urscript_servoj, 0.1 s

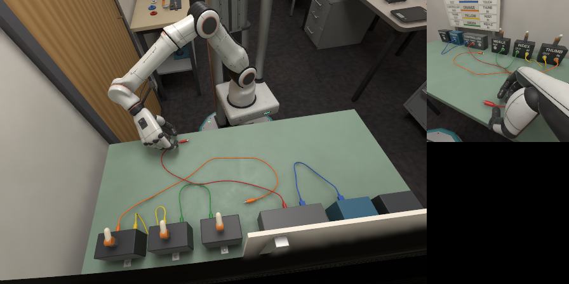R joints 77 24 93 12 102 -108, 325 -404 26, 3 53 -85, 100 -5 0, 12, tips 24 43 155, 25 91 157, 9 62 105, -14 57 94, -30 55 85. Torso joints 287. Base. Camera 885 -325 748, -56 8 -82, 27 96 -9
servoj([1.3512, 0.4110, 1.6242, 0.2158, 1.7883, -1.8901])
rq_move(232)
set_thumb([0.024, 0.043, 0.155])
set_index([0.025, 0.091, 0.157])
set_middle([0.009, 0.062, 0.105])
set_ring([-0.014, 0.057, 0.094])
set_little([-0.030, 0.055, 0.085])
set_torso([0.287])
set_base([0.000, 0.000, 0.0000])

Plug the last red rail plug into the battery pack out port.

servoj([1.3481, 0.3999, 1.6475, 0.2247, 1.7737, -1.8901])
rq_move(233)
set_ring([-0.014, 0.057, 0.093])
